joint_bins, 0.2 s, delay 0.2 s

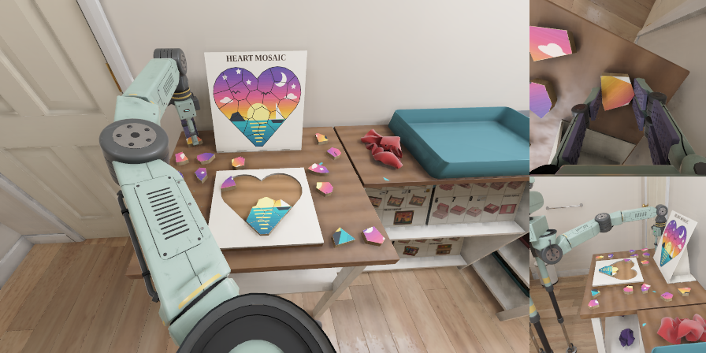R joints -37 105 101 41 72 94 -115, 885 195 878, -1 0 -100, 93 37 -1, 43. Torso joints 586. Base. Head -5 46. Camera 236 -7 1317, 69 -6 -72, -9 -100 0

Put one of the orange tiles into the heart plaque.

119 134 123 140 126 132 152 81 128 128 128 128 128 128
